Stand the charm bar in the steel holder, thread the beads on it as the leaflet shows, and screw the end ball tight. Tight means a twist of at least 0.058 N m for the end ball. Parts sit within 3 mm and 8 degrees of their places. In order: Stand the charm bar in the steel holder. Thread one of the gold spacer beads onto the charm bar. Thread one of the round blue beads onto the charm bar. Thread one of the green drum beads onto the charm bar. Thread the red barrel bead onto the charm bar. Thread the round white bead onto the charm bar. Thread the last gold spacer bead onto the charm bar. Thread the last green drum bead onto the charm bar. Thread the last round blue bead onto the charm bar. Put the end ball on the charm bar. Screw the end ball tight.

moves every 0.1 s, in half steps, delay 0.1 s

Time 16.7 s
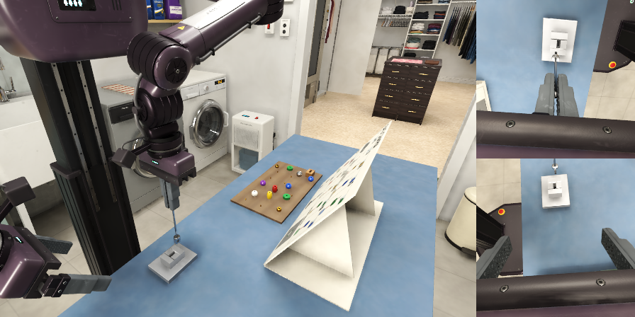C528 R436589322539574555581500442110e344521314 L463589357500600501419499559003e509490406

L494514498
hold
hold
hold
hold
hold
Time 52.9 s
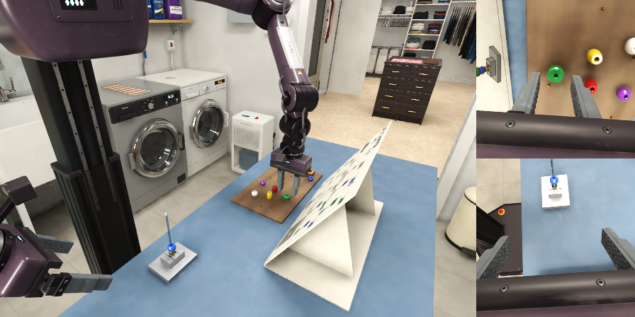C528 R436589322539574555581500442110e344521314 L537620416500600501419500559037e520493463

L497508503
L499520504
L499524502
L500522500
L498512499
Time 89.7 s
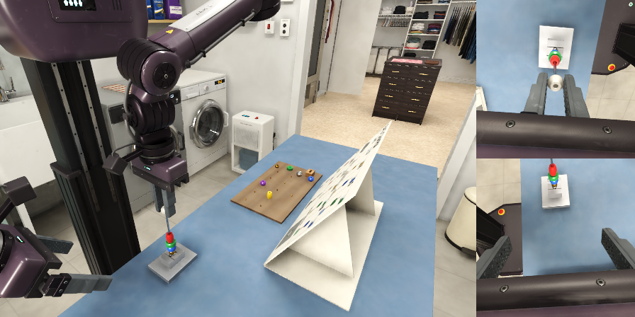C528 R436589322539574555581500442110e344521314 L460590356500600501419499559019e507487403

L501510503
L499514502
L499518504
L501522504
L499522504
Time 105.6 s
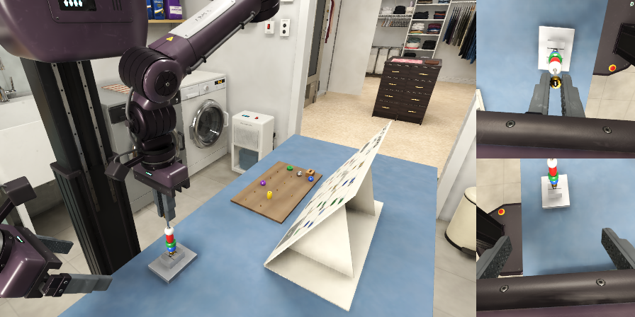C528 R436589322539574555581500442110e344521314 L461594356500600501419499559012e506488402

L499518502
L499520502
L499518502
L499514502
L499510504
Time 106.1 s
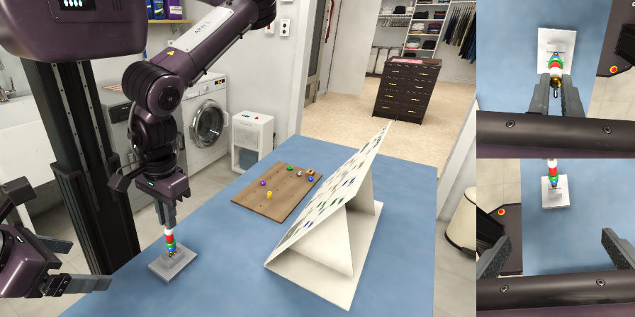C528 R436589322539574555581500442110e344521314 L461599355500600501419500559012e504491401

hold
hold
hold
L501498503500500500524
hold
hold
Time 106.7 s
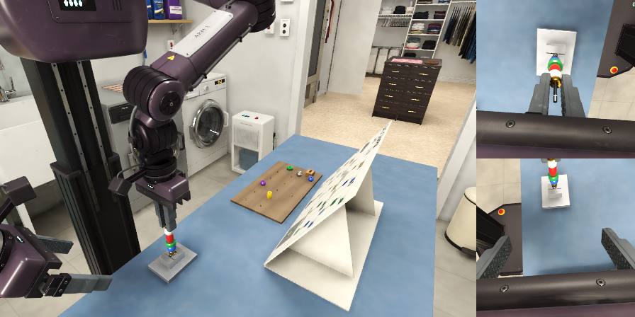C528 R436589322539574555581500442110e344521314 L460600356500600501419499559012e504492401

hold
hold
hold
hold
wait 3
L504492512
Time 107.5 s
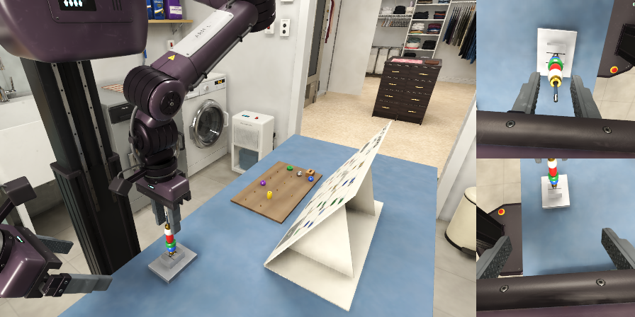C528 R436589322539574555581500442110e344521314 L461600356500600501419499559036e504492401

L512484521
L521476532e526476523
L528470541e532470532
L541468554e540470549
L551472563e544472563
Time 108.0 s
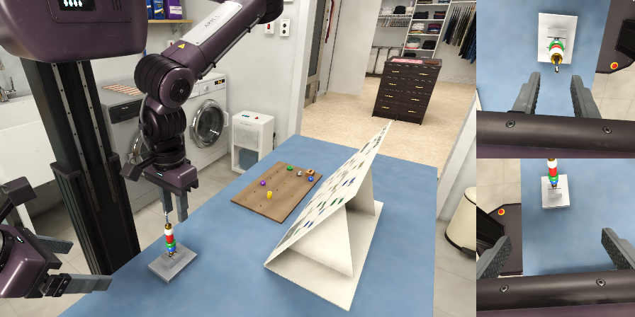C528 R436589322539574555581500442110e344521314 L465595362500600501419500559036e510488407

L557486570e542476571
L556500571e535480571
L556506573e530484573
L554510573e527490578
L556510571
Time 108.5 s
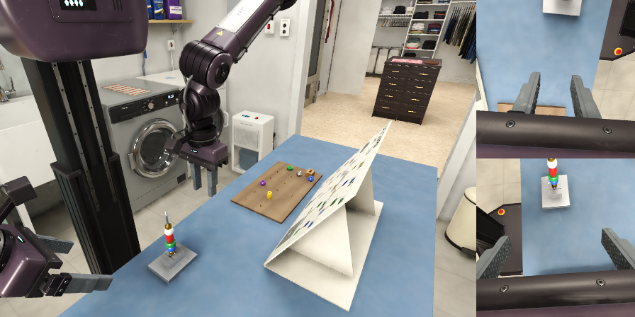C528 R437589322539574555581500442110e344521314 L480593380500600501419499559036e520481426

L556510571e517502594
L556510573e509506598
L553512575e501514604
L554512571e494512599
L554512571e487510595
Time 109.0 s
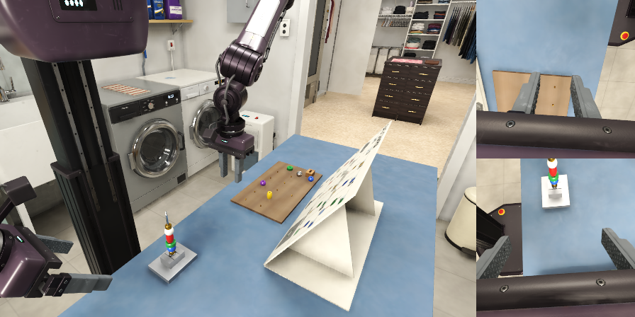C528 R436589322539574555581500442110e344521314 L495596399500600501419499559036e524482453

L556508567e484500585
L555508569e482494574
L555508569e475500574
L554508571
L556510573
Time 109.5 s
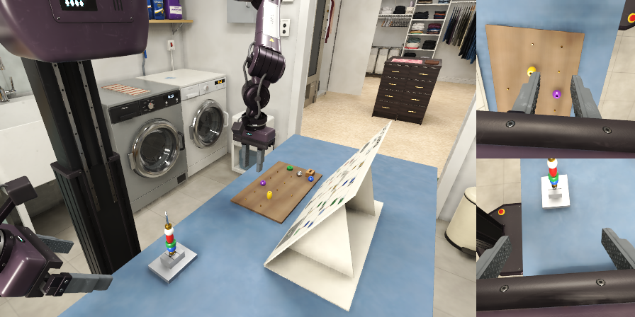C528 R436589322539574555581500442110e344521314 L511598418500600501419499559036e518483476

L555510569
L555510569
L556512567
L558512568
L557512570
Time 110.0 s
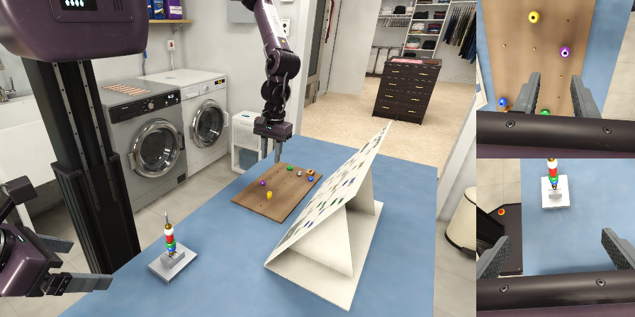C528 R437589322539574555581500442110e344521314 L526602437500600501419499559036e511481490

L555514569
L555520569
L554528565
L547538556
L534548539
